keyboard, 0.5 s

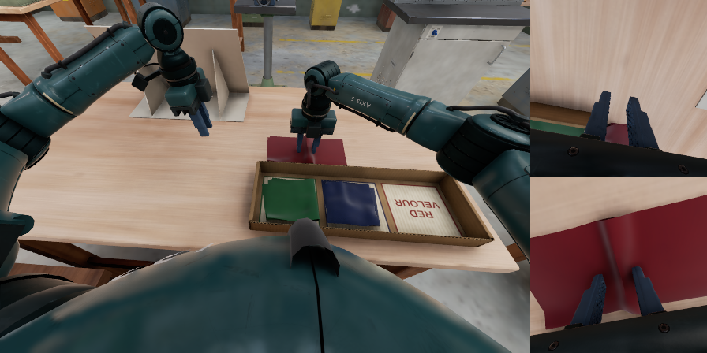R 124 422 438, 0 100 0, 100 0 -7, 34. L -149 318 404, 13 99 -1, 9 0 100, 21. Base. Head 10 52. Camera 441, 0 79 62, 100 0 0

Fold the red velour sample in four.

R> a1 f8
